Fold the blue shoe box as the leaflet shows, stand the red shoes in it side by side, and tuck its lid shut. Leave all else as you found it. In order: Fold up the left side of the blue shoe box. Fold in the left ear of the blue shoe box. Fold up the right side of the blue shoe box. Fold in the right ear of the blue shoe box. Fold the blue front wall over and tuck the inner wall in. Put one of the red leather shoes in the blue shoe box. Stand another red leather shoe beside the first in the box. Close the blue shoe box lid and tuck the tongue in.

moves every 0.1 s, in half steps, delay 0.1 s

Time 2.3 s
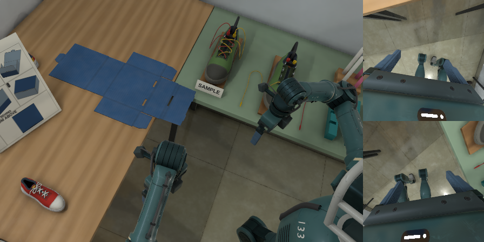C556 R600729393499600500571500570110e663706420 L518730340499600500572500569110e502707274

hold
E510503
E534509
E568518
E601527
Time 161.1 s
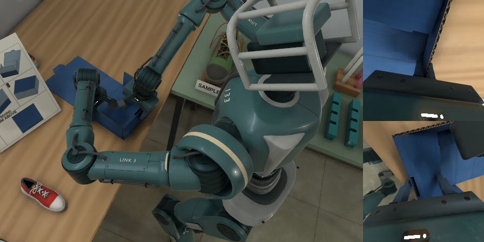C556 R493750421482598511419479555065e545653459 L456761418499600499442499418003e465698344

R500506500497500497500
R500504500
hold
hold
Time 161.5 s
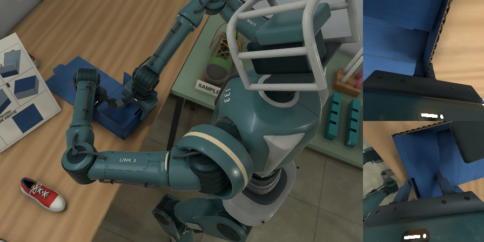C556 R493750421484598510419481555065e545654459 L456761418499600499442499418003e465698344

R500504500499500498503
R500506500
R500508500497500497494
R500508500
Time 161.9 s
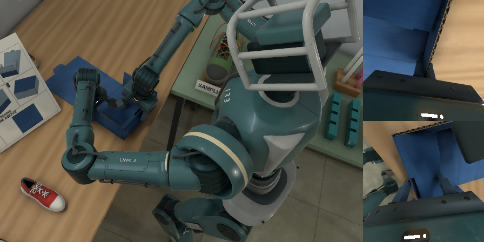C556 R493751421484598510419481555065e544654459 L456761418499600499442499418003e465698344

R502508499499500496496
R502508499499500496500
R502508499497500497497
R502508499497500497500
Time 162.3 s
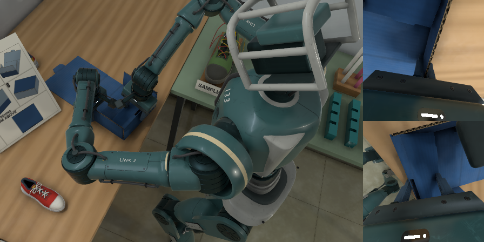C556 R493752421486599509418484555059e544655460 L456761418499600499442499418003e465698344

R502510499497500497496
R502510499497500497500
R503508500497500497497
R503508500497500497500
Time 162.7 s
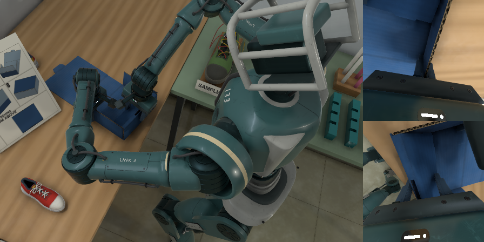C556 R494753420488599507418486555053e544657460 L456761418499600499442499418003e465698344

R503508500497500497495
R502508499496500495500
R500508500498500494495
R502510499498500494500
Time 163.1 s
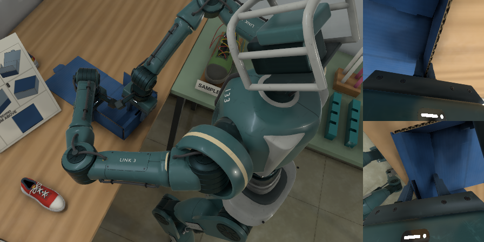C556 R495754420491599505418490556046e544658461 L456761418499600499442499418003e465698344

R502510499496502495495
R502508499496500495500
R502508499496500495494
R503508497496500495500
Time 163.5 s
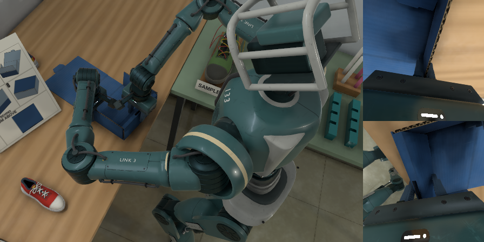C556 R496755419495600503417494556037e544660461 L456761418499600499442499418003e465698344

R502506499497500497494
R504506499497500497500
R503506500497500497494
R504506499498500494500
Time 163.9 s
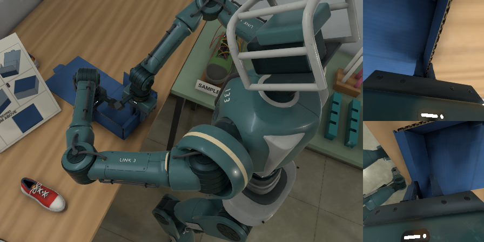C556 R497755419497600501417498556027e544661462 L456761418499600499442499418003e465698344

R501506502498502494500
hold
R500504500499500498500
hold
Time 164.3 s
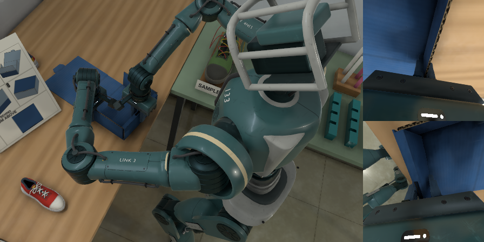C556 R497756419500600500417500556026e544662462 L456761418499600499442499419003e465698344

hold
R500502500500500500497
R502502499e499494496
R502502499499500498496
R503502497499500498500
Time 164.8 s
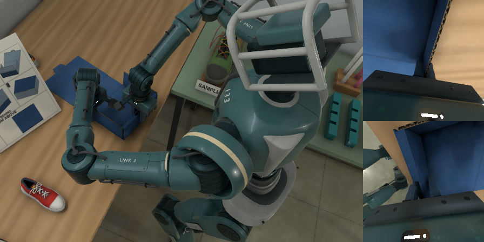C556 R497756418500600500417500556021e544662462 L456761418499600499442499419003e465698344

R502502499500500500496
hold
R500500500499500498497
R502500499
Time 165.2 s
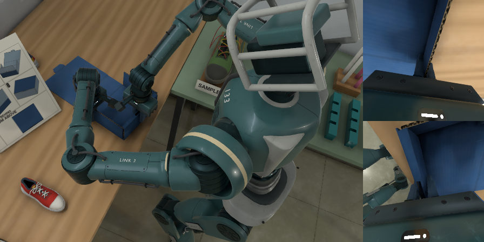C556 R498756418500600500417500556016e544661462 L456761418499600499442499419003e465698344

R502500499500500500496
hold
R500502500
R500502500499500498496
hold
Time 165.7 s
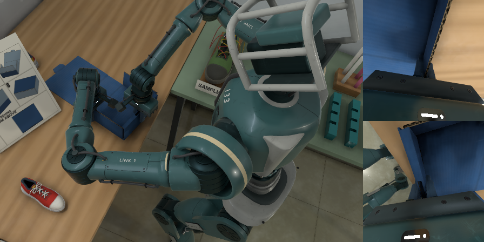C556 R498756418499600500417500556013e544661462 L456761418499600499442499419003e465698344

R502502499
hold
hold
hold
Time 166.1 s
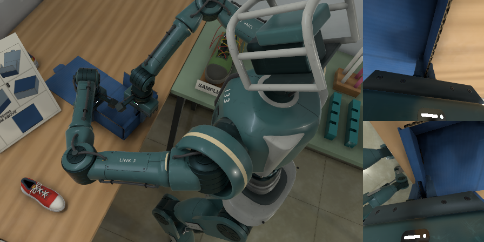C556 R498756417500600500417500556013e544661462 L456761418499600499442499419003e465698344

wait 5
R498504501
R497506500
R499508498
R499510498
R499514498
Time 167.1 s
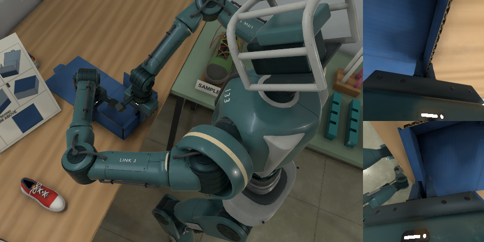C556 R498756418500600500417500556013e544661462 L456761418499600499442499419003e465698344

R499516498
R500518500 L503516500
R500518500
R500520500
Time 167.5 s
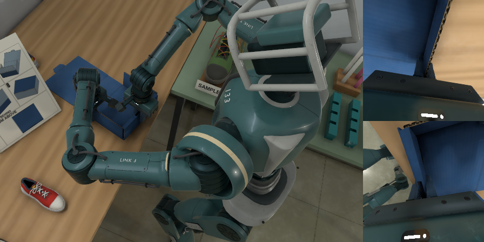C556 R498756417499600499417500556013e544662462 L456761418499600499442499419003e465698344

R500522500
hold
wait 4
R500522500500500497490
hold
